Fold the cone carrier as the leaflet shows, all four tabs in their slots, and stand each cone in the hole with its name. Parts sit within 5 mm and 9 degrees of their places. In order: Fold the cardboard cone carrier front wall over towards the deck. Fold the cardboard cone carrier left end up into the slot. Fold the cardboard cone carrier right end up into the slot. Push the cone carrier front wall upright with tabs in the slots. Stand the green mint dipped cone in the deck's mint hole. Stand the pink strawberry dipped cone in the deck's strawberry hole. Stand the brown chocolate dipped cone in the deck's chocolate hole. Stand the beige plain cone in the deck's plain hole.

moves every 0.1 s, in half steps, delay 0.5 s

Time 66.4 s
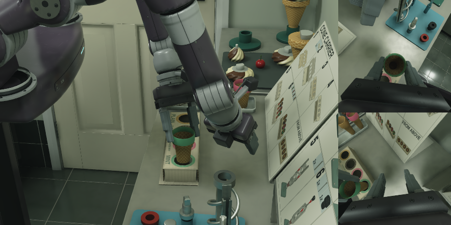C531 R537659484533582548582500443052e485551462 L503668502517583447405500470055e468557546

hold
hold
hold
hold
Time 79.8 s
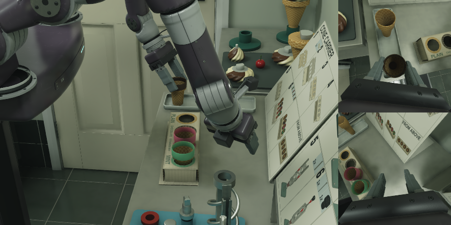C531 R537659484533582548583500443052e485551462 L502677590548584475454500411055e461561595

L495436437499506498500
L498454417500518500500
L502474410498528501500
L505490413498534501500
L507498419498538499500
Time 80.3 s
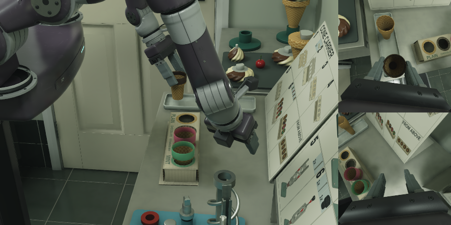C531 R538659484533582548583500444052e485551462 L502670589548584475454500411055e459556594

L505502421498538499500
L506502423498538501500
L504502424500538500500
L504502424500538500500
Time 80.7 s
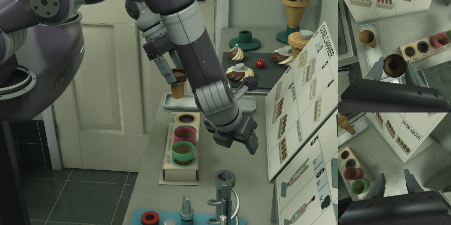C531 R537659484533582548582500443052e485551462 L502662572544584469442501418055e458547584

L504502424498538501500
L505502425498538501500
L504502430498534499500
L502502439499530498500
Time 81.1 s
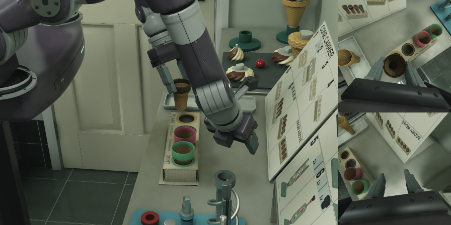C531 R537659484533582548582500443052e485551462 L504663557534584459423500437055e463548577

L499500463500518500500
L500498485498508501500
hold
hold
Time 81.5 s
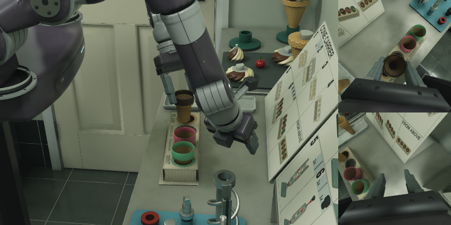C531 R537659484533582548582500443052e485551462 L505664543523584452410500456055e469549570

L498520501499500498500
L498540501
L496552499
L498550501
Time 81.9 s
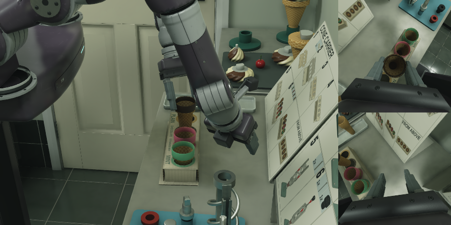C531 R537659484533582548582500443052e485551462 L506664535516584449405500470055e472550566

L496540501
L498526501500498500515
L496512501
hold
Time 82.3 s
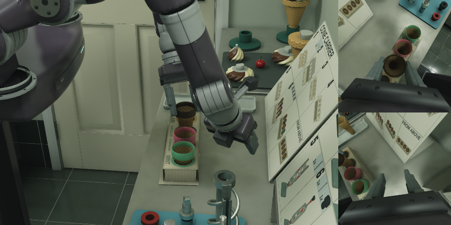C531 R537659484533582548582500443052e485551462 L506670535517584448405500470055e474554566

L498500501
hold
hold
L498498501
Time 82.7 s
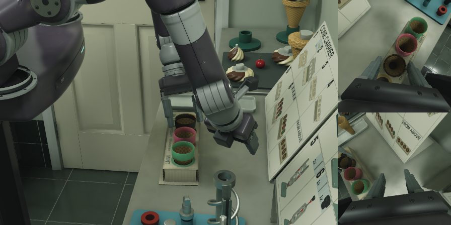C531 R537659484533582548582500443052e485551462 L506677535517584448405500469070e476562566

hold
hold
L494470514
L491444532
L497434553499492498500
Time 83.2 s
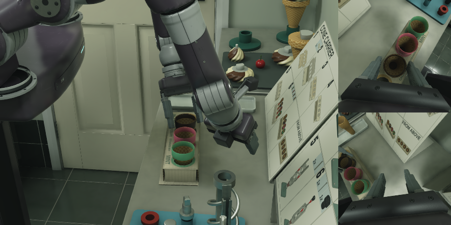C531 R537659484533582548583500443052e485551462 L506678535517584448405500469070e476562566

L508444569500482500500
L524466580500472500500
L538488585498464499500
L545500587498460499500
L543502587499458498500
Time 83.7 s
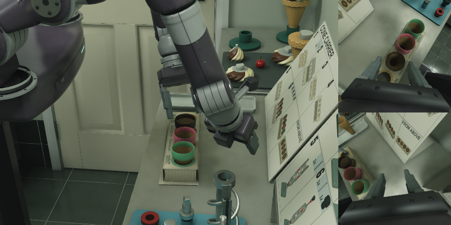C531 R538659484533582548583500444052e485551462 L505670539518584448405500468070e474557568

L543500587499458498500
L542500590499458498500
L542500590499460498500
L542500590499460498500
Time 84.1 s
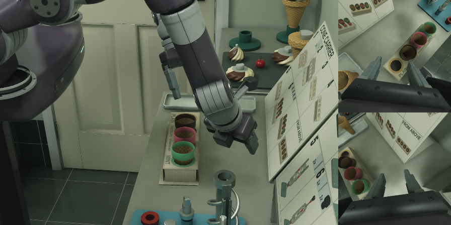C531 R537659484533582548583500444052e485551462 L511665555529583452414501449070e471551577

L539500582499462498500
L534498571499466498500
L520498544501478498500
hold
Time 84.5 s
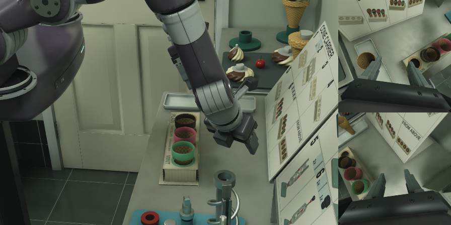C531 R537659484533582548583500443052e485551462 L520665573542582461432500426070e471553586

hold
L498498499500500500500
hold
hold
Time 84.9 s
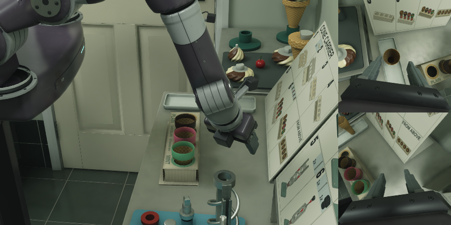C531 R538659484533582548582500443052e485551462 L528666589551581472452499412070e472555592

L508514493
L519532488
L523540485
L521536487
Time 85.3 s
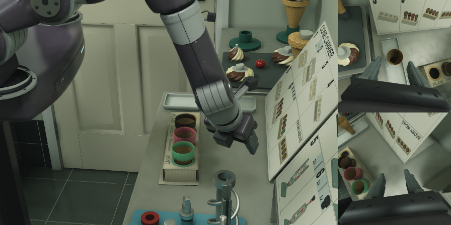C531 R537659484533582548583500443052e485551462 L528666590552581473454500411070e471556592

L517530488
L514524490
L506514494
hold
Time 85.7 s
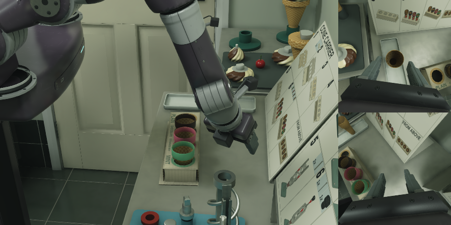C531 R537659484533582548582500443052e485551462 L531670588552581473454500411070e473559592

hold
L498498501500500500497
hold
L499498498500500500497
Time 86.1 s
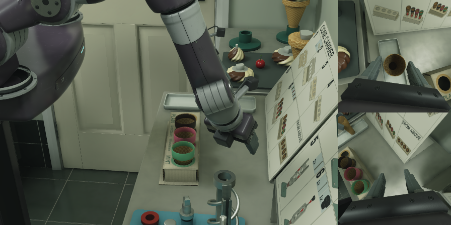C531 R537659484533582548582500443052e485551462 L535677586551581473453500411070e477566591

hold
L498498499500500500497
hold
L498498501500500500497
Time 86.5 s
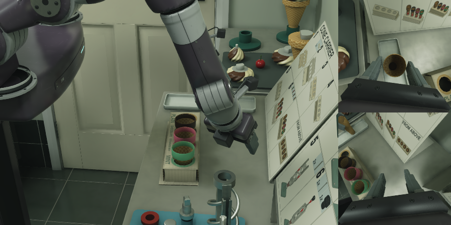C531 R537659484533582548583500443052e485551462 L535677586552581473454500411067e477567591

hold
L498498499500500500497
hold
L498498499500500500497
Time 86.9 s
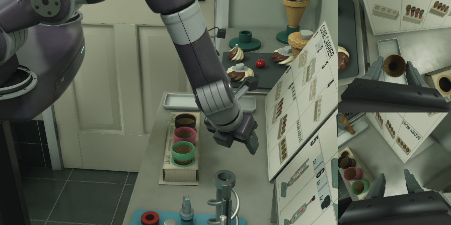C531 R537659484533582548583500443052e485551462 L535677586551581473454500411061e478567591

hold
hold
hold
L498472499
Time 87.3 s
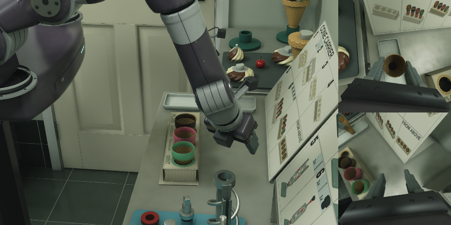C531 R537659484533582548583500443052e485551462 L535677586551581473454500411056e478567591

L498446492
L493432469501502498500
L485436442500506500500
L473452431500516500500
L463474432500528500500
L457490442500536500500
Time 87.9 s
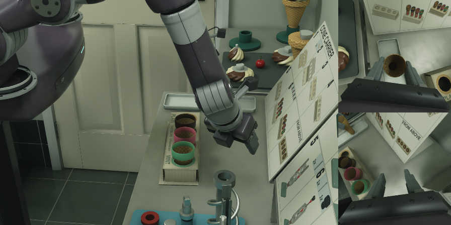C531 R538659484533582548583500443052e485551462 L535675586551581473454500411055e477565591

L456498451498538501500
L453502456498538501500
L454504458498536501500
L454502458500536500500
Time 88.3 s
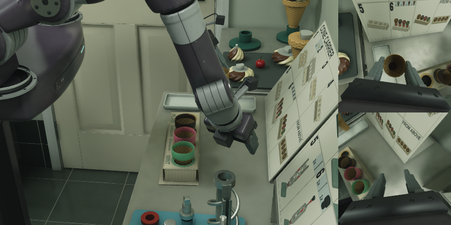C531 R537659484533582548583500444052e485551462 L532663577550581471450501414055e473554584

L454502458500538500500
L454502458500538500500
L454504460499536502500
L454504460499534502500
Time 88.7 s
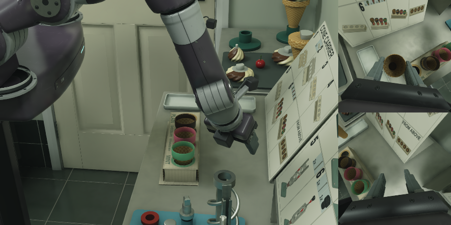C531 R537659484533582548583500444052e485551462 L524662566542581460430501429055e472552582

L458502465500532500500
L475500478500520500500
L489498491500508500500
hold
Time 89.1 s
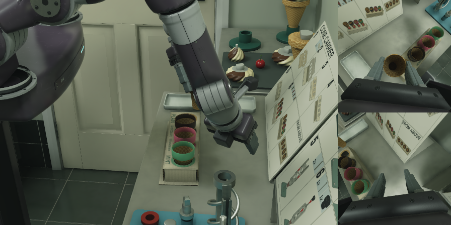C531 R537659484533582548583500443052e485551462 L515663558530581450414501450055e472551581

hold
L498520499498500501500
L499542496
L499552498
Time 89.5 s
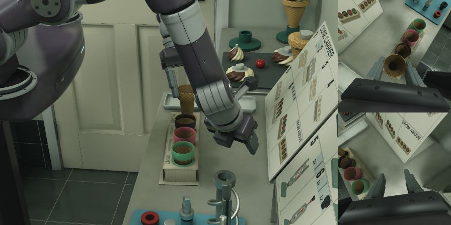C531 R537659484533582548583500443052e485551462 L507664551519582445405501469055e473551579

L498550501
L496540501
L496528499500500500515
hold
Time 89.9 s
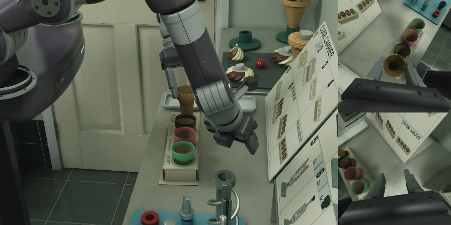C531 R537659484533582548583500443052e485551462 L507665551518581445405500469055e474553579

L498502501
hold
hold
hold
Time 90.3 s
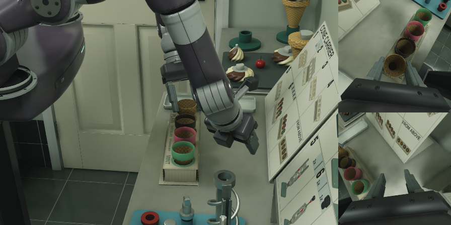C531 R538659484533582548582500443052e485551462 L507675551518581444405500470055e477562579

L495478512
L491454526
L484438538502496499500
L478436544502492499500
L473440554500484500500
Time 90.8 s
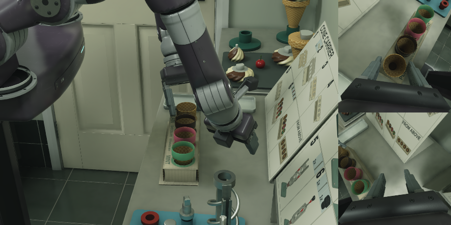C531 R537659484533582548583500443052e485551462 L507677551518581444405500469070e478564579

L467448562501476502500
L468458560501472502500
L471468549501476502500
L481482527501486502500
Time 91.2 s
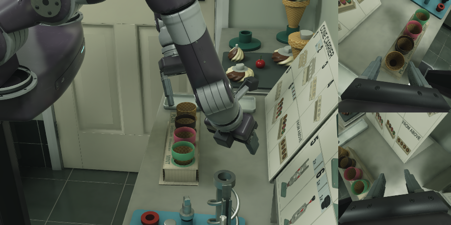C531 R538659484533582548583500444052e485551462 L505670555519581445405500468070e474556582

hold
L498498501
hold
hold
